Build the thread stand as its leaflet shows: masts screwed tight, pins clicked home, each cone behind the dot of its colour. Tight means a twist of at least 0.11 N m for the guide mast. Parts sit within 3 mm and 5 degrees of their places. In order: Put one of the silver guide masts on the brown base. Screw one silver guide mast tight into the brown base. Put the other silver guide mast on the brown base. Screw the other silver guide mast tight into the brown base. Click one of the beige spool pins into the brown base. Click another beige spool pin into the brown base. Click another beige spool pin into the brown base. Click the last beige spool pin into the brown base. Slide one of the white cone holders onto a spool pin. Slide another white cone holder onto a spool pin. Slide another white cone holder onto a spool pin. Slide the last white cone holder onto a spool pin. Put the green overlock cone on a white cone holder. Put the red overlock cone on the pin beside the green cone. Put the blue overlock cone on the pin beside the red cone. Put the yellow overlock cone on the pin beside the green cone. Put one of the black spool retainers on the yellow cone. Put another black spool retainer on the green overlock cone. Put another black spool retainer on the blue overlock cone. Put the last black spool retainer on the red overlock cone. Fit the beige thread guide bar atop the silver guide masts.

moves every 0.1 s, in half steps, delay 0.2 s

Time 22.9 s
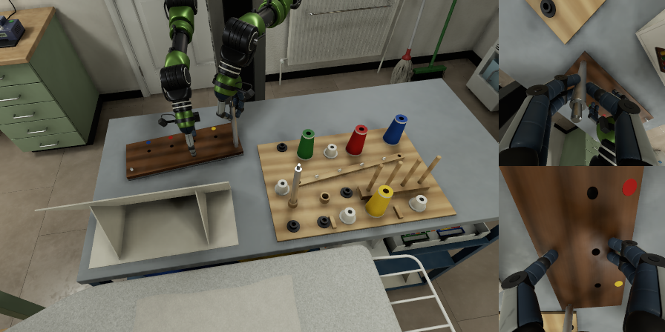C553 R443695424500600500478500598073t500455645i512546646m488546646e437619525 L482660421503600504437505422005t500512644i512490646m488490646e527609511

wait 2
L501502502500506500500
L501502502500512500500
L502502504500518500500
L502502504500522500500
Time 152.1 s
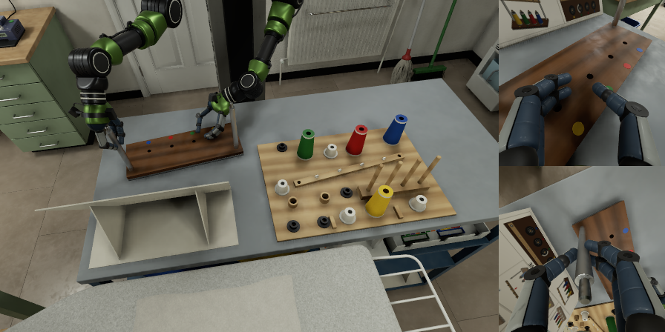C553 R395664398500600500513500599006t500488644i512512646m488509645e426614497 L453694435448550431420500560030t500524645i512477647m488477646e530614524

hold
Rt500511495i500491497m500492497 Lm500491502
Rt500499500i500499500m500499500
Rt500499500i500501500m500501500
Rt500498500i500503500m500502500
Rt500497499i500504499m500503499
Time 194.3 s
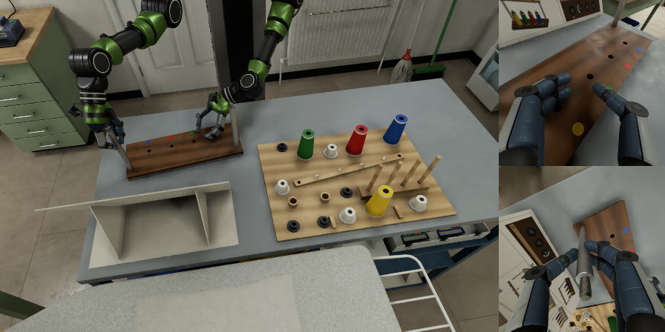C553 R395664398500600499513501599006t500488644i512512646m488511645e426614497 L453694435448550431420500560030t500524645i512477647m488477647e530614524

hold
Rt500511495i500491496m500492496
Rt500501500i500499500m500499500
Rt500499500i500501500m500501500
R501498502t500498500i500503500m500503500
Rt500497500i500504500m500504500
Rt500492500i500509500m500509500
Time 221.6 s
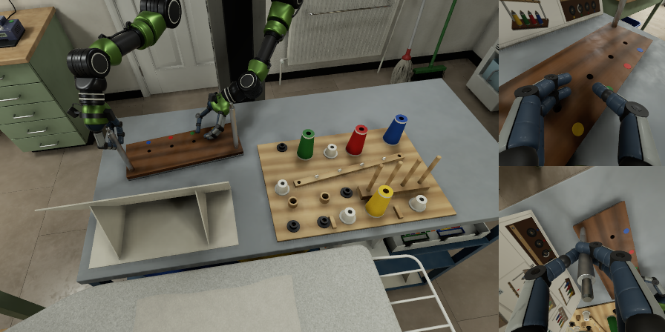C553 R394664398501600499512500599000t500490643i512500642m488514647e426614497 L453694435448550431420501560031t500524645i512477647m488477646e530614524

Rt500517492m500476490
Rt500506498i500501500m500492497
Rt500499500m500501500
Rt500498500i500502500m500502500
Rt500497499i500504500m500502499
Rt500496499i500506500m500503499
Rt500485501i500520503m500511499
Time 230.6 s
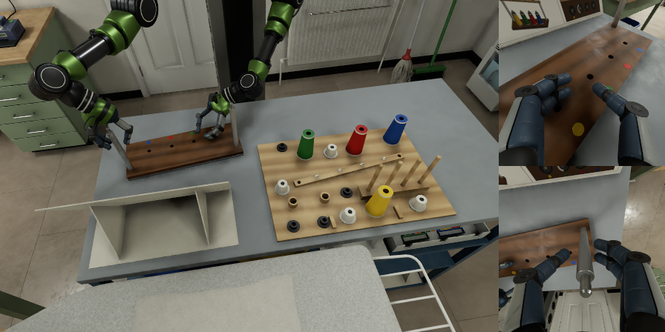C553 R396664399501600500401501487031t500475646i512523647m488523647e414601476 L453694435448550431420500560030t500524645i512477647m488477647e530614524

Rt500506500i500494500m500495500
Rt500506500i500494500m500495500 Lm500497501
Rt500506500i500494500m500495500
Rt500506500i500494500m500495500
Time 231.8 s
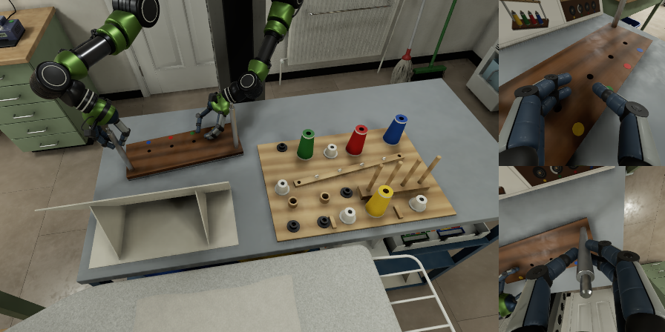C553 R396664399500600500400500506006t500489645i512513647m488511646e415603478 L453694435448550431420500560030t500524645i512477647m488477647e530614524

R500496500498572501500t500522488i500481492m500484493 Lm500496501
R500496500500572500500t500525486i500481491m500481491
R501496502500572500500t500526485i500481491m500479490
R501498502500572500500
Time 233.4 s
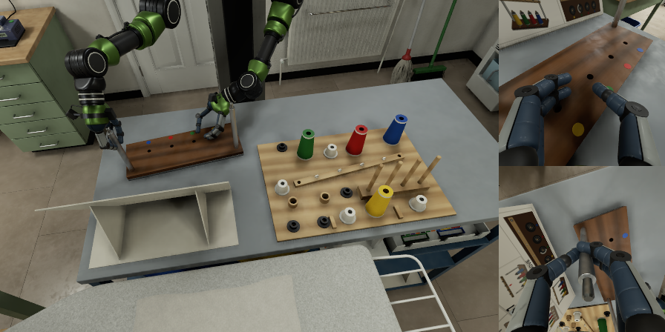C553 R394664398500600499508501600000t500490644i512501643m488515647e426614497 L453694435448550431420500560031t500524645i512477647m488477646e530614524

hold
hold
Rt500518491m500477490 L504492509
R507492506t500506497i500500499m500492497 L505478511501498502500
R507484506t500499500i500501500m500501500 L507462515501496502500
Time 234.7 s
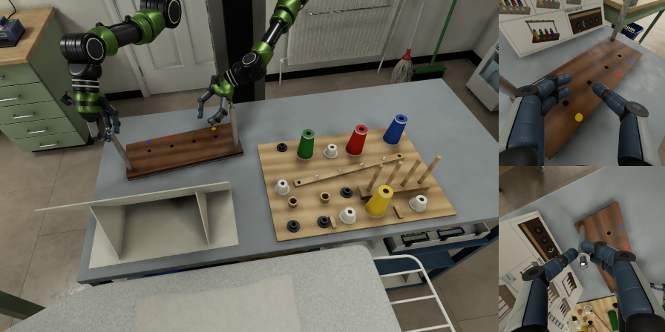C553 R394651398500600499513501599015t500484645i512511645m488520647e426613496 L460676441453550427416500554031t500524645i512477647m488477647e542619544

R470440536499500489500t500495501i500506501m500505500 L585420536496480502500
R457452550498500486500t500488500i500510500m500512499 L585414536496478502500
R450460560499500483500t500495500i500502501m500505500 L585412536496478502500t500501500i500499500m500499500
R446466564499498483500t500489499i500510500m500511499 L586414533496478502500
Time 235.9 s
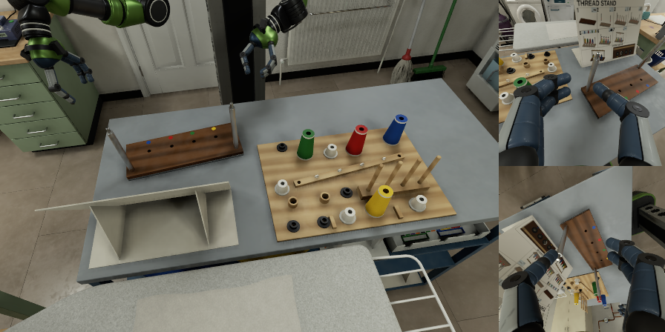C553 R374629423525597496513501599076t500453646i512545647m488548647e413612501 L505639449477546414403500526032t500525645i512476647m488476646e548615577

R446474571499500483500t500495500i500505500m500506500 L617450468496488500500
R453474561499500483500t500488500i500512500m500512500 L619452468496488500500
R460476551498500486500t500494500i500506500m500505500 L617454467496488500500
R466480542499500487500t500488499i500512499m500512499 L614456466497488499500
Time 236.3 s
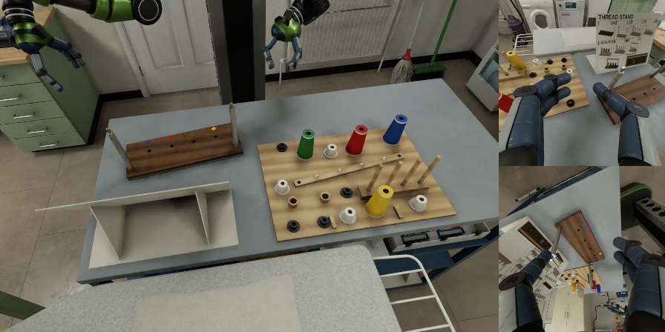C553 R364625434535594495513501599096t500443646i512555647m488558647e407611503 L524631443482545412402500520032t500525645i512476647m488476646e541616573

R474484534t500490500i500514499m500511499 L613458464498488501500
R486490522500498496500t500490500 L613458464498488501500
Rt500493500 L612456462496488502500t500501500i500499500m500499500
R500496504 L612456462496488500500
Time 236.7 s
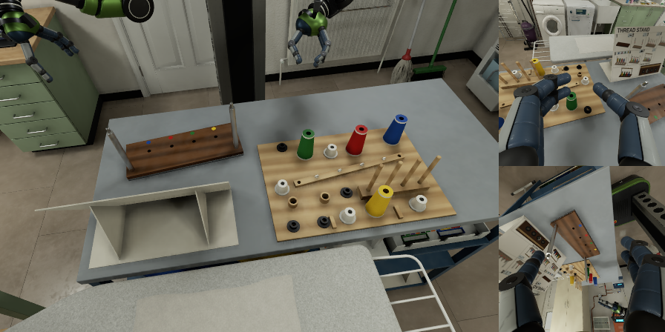C553 R358622440541591494513501599126t500428646i512573646m488573646e402610504 L545623437488543411401500513032t500525645i512476647m488476646e540618563

Rt500499500 L613458459496488500500
L611462454497490499500
L608468448497492499500
L605472441497494499500
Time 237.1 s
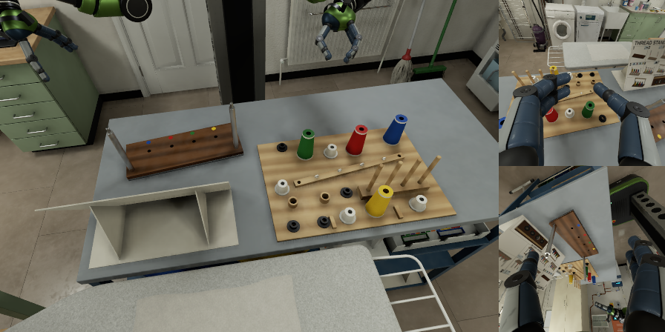C553 R358621441541591494513500599126t500425646i512574646m488574646e402609504 L561617431493541409400499508034t500526645i512475647m488475646e544619551

R502498504 L604476435498494501500
L603480431
L606482429500494500500
L605482428497496499500
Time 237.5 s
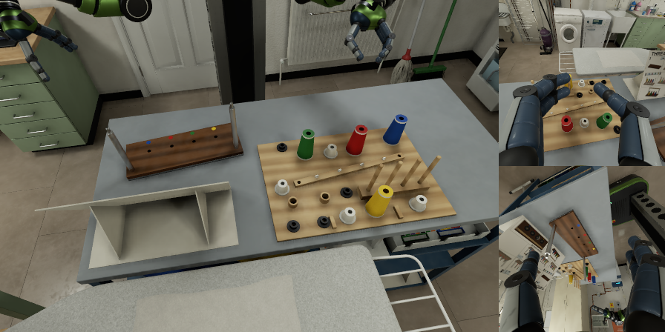C553 R358621441541591494513500599126t500425646i512574646m488574646e402609504 L581612419496540409400499504034t500526645i512475647m488475647e554618536

L605482426497496499500
L601482427497496499500
L598484431
L592486436499496498500
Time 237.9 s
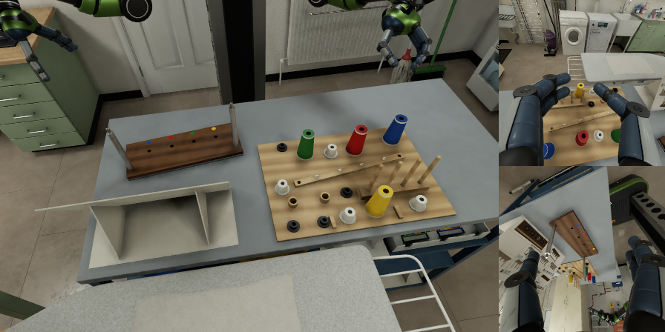C553 R358621441541591494513500599126t500425646i512574646m488574646e402609504 L596610408497539408400500503034t500526645i512475647m488475647e566612523

L587488440500496500500
L579488446498496501500
L571488452498496501500
L561490459
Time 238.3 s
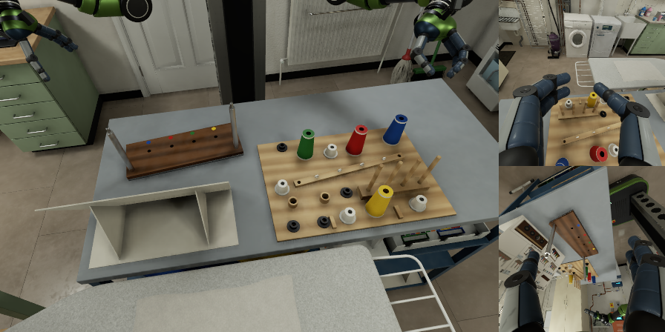C553 R358621441541591494513500599126t500425646i512574646m488574646e402609504 L613608395499539408400500501034t500526645i512475647m488475647e577605512

L552490465499496498500
L545490473
L538492478
L525494487
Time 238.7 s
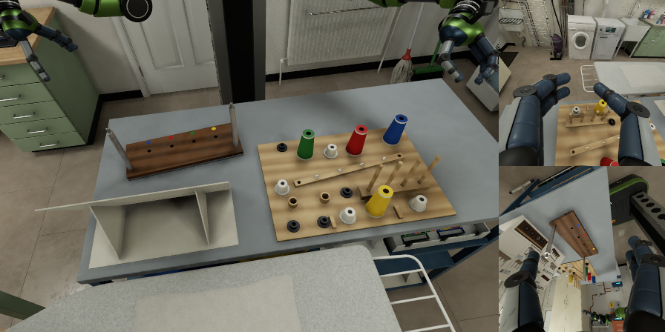C553 R358621441541591494513500599126t500425646i512574646m488574646e402609504 L623606389501538408400500499034t500526645i512475647m488475647e584598505

hold
hold
hold
hold
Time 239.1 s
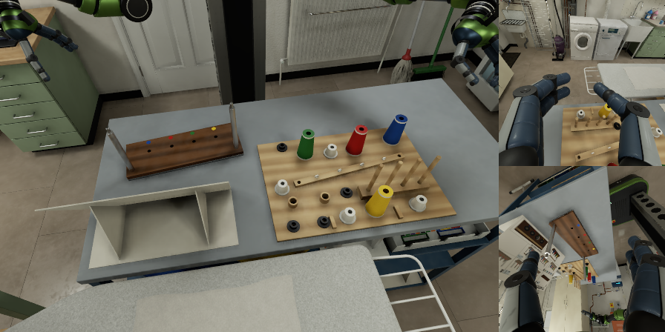C553 R358621441541591494513500599126t500425646i512574646m488574646e402609504 L626606387501538408400500499034t500526645i512475647m488475647e586596503

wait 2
R501504502 L502504504
R501512502e499512498 L502512504e501512497
R501524502e499526498 L502524504e501526497
R501536502e499540498 L499536503e501540497
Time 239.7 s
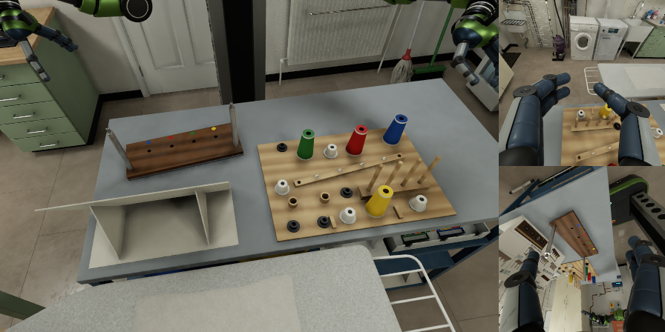C553 R358622441541591494513500599126t500425646i512574646m488574646e402610504 L626607387501538408400500499034t500526645i512475647m488475647e586596503

R501546502e499548498 L499546503e501548497
R499558503e503554501 L499558503e499552498
R500566504e503556503 L501566502e500554500
R500562504e503556501 L501562502e500554500
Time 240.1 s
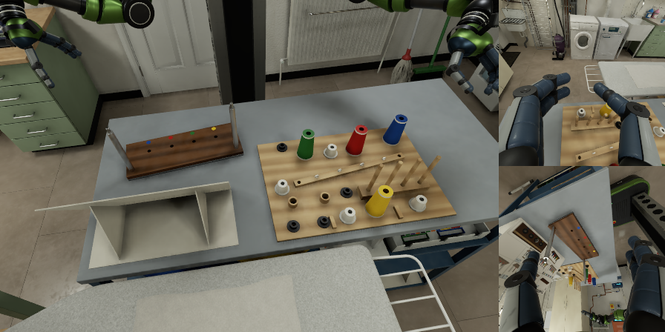C553 R358629441541591494512500599126t500425646i512574646m488574646e402617504 L626614387501538408400500499034t500526645i512475647m488475647e586603503

R502556504e502556499 L501556502e501554497
R501556502e500556500 L502554504e501554497
R501554502e499556498 L500552504e501554497
R501554502e499554498 L499554503e501554497
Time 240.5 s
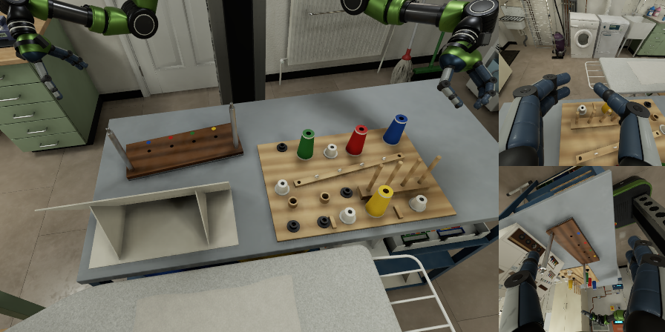C553 R358640441541591494513500599126t500425646i512574646m488574646e402627504 L626624387501538408400500499034t500526645i512475647m488475647e586613503

R501554502e499554498 L499554503e499554498
R501552502e499554498 L501554502e501552497
R499554503e500554500 L501554502e501552497
R499552503e499554498 L501550502e501552497
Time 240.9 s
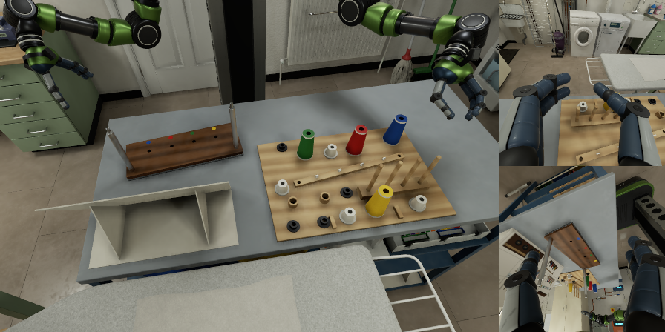C553 R358650441541591494513500599126t500425646i512574646m488574646e402636504 L626635387501538408400500499034t500526645i512475647m488475647e586622503

R499554503e499554498 L501552502e501554497
R501554502e499556498 L499552503e502554499
R501554502e500556500 L500554504e500554500
R501554502e500554500 L500554504e500554500
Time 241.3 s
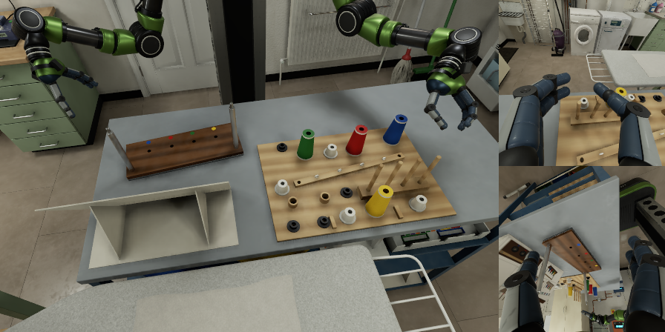C553 R358659441541591494513500599126t500425646i512574646m488574646e402645504 L626644387501538408400500499034t500526645i512475647m488475647e586631503

R501552502e500554500 L502552504e502552499
R502552504e500554500 L501552502e501552497
R501552502e499554498 L501552502e501552497
R501552502e499554498 L501552502e501554497
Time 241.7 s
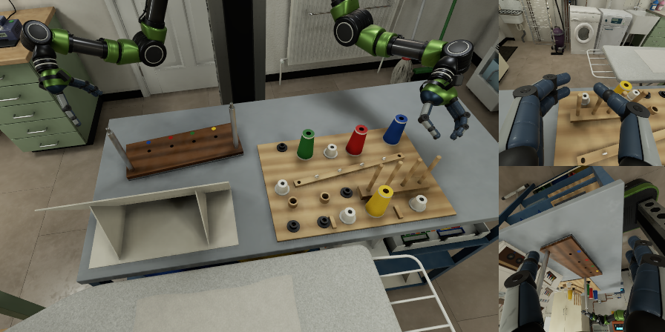C553 R358667441541591494513500599126t500425646i512574646m488574646e402654504 L626652387501538408400500499034t500526645i512475647m488475647e586640503

R499554503e499554498 L501554502e501554497
R499552503e499554498 L499552503e501554497
R499546503e497552497 L499546503e501552497
R501534502e496546495 L499534503e501548497
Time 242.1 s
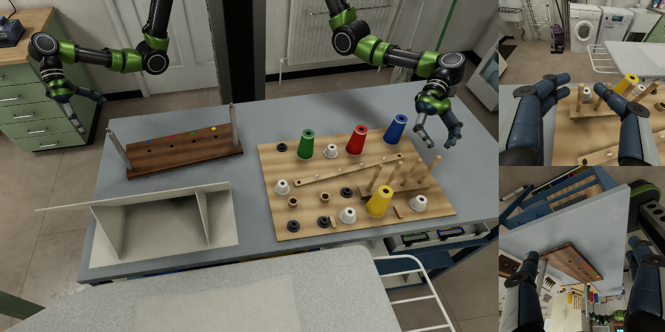C553 R358677441541591494513500599126t500425646i512574646m488574646e402663504 L626662387501538408400500499034t500526645i512475647m488475647e586649503

R501522502e497532497 L501522502e501532497
hold
hold
hold
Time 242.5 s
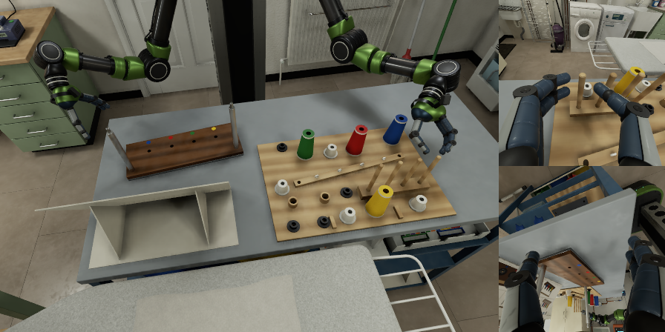C553 R358681441541591494513500599126t500425646i512574646m488574646e402669504 L626666387501538408400500499034t500526645i512475647m488475647e586656503

L500504500
L499508494i500501500
L499512487t500496499i500503499m500503499
L499516483t500498500i500502500m500502500
L499518483t500497500i500502500m500502500
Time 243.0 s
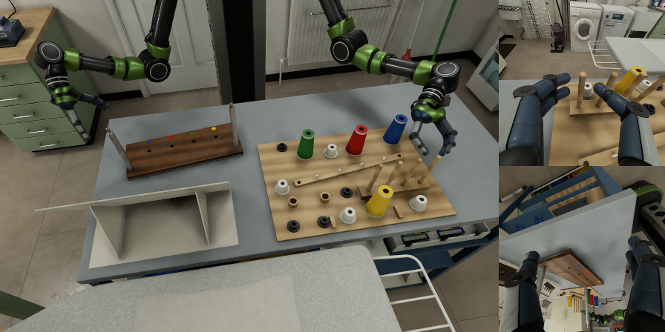C553 R358681441541591494513500599126t500425646i512574646m488574646e402669504 L626667386501538408400500499033t500526645i512476646m488475646e586655502

L501518482t500500501
L500516485
L501512488
L499508494
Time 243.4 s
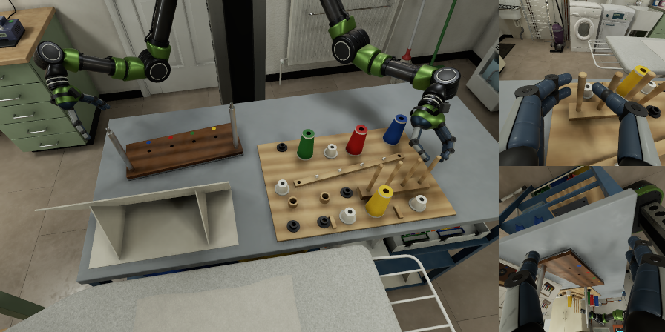C553 R358681441541591494513500599126t500425646i512574646m488574646e402669504 L626670382501538408400500499030t500524646i512477646m488477646e587653500

Li500499500
hold
Lt500495499i500504500m500503500
Lt500494499m500504500
Lt500494500i500505500m500504500
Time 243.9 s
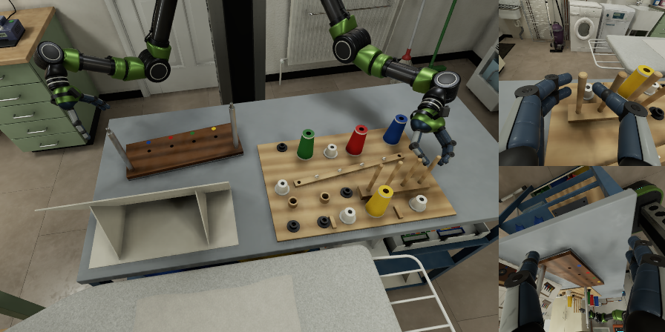C553 R358681441541591494513500599126t500425646i512574646m488574646e402669504 L626671381501538408400500499029t500523646i512478646m488478646e587652500

Lt500496500i500505500m500504500
Lt500496500i500505500m500504500
Lt500495500i500505500m500504500
Li500505500m500504500
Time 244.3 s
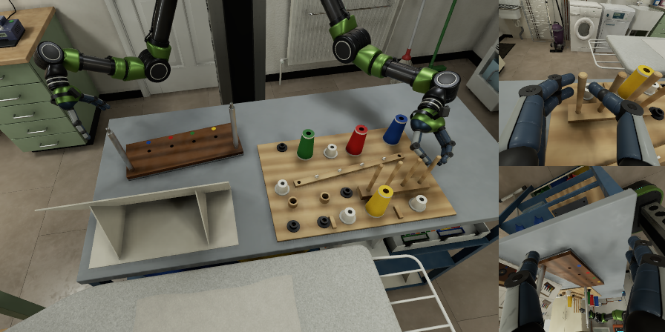C553 R358681441541591494513500599126t500425646i512574646m488574646e402669504 L626671381501538408400500499017t500517645i512484646m488483646e587652500

Lt500496500i500505500m500504500
Lt500495500i500505500m500504500
Lt500501500i500500499m500504500
Li500500499m500504500
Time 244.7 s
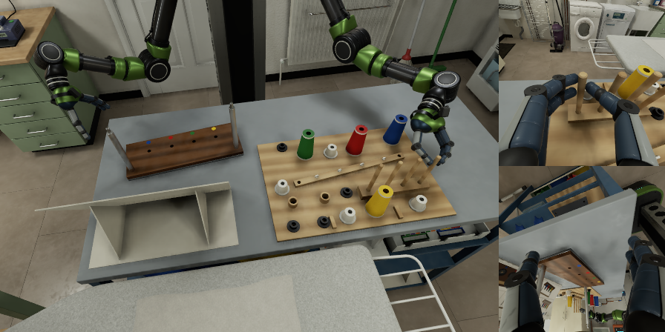C553 R358681441541591494513500599126t500425646i512574646m488574646e402669504 L626671381501538408400500499009t500513646i512487647m488487646e587652500

Lt500494498i500506498m500503499
Lt500482492i500513495m500509496
Lt500474486i500520492m500516492
Lt500473485i500522490m500519491
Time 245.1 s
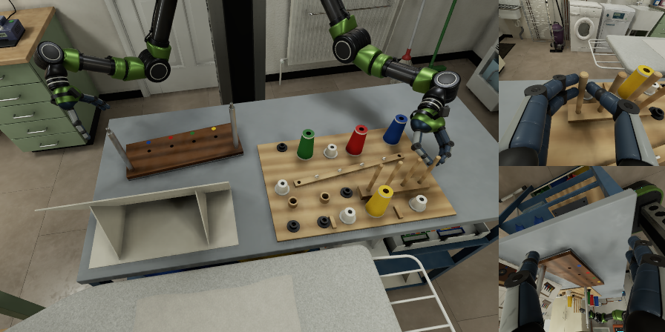C553 R358681441541591494513500599126t500425646i512574646m488574646e402669504 L626671381501538408400500499007t500513646i512488646m488489647e587652500

Lt500475486i500523489
Lt500476487i500524488
Lt500477487m500519490
hold
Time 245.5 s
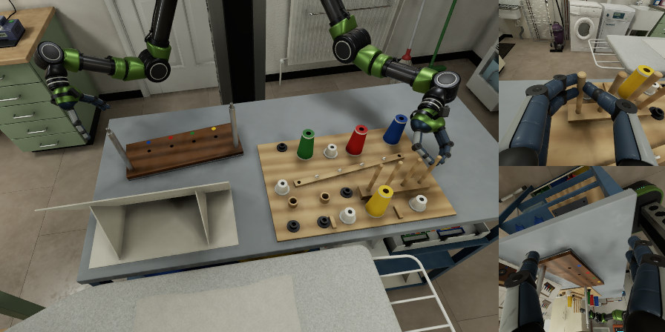C553 R358681441541591494513500599126t500425646i512574646m488574646e402669504 L626671381501538408400500499004t500510644i512488647m488489646e587652500

L502498504
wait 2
L501490502
L503482501
L503472501
L503468501
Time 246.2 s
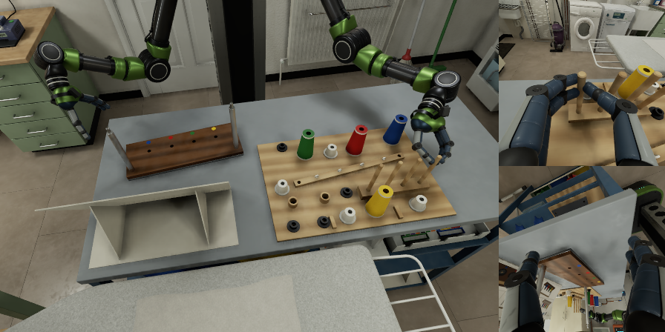C553 R358681441541591494513500599126t500425646i512574646m488574646e402669504 L626669381501538408400500499003t500510644i512488647m488490645e587652500

L501464502i500525487m500517492
L501462502
L499464503498500501500
L499470503
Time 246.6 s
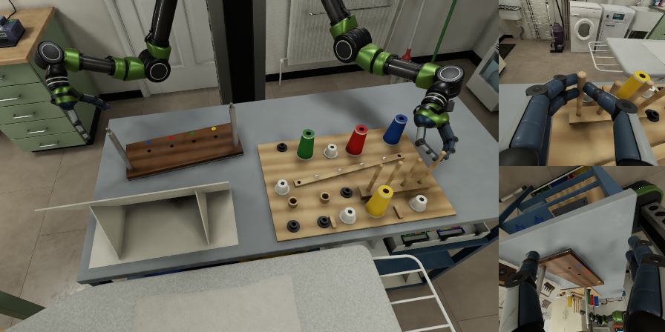C553 R358681441541591494513500599126t500425646i512574646m488574646e402669504 L626665381501538408400500499003t500509644i512488647m488491645e588652499

hold
L501490502
hold
Lt500478489
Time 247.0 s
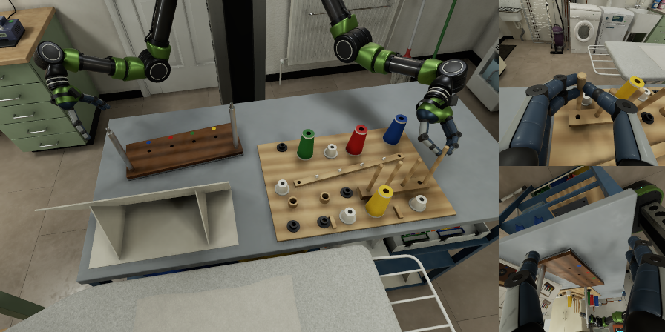C553 R358681441541591494513500599126t500425646i512574646m488574646e402669504 L626661381501538407400500499003t500509644i512488647m488491645e588651499

hold
hold
L497488508
L495476513
